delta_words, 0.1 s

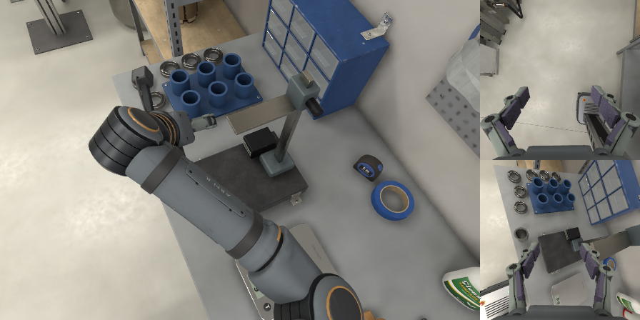R -61 507 329, 22 77 60, 92 -36 13, 75. L -743 372 -84, -31 90 30, 85 13 51, 106. Camera 839, 6 88 46, 100 -6 0

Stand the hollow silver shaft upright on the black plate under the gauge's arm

R left 41 down 55 near 8 tipaway 4 tipleft 9 L right 0 tipaway 0
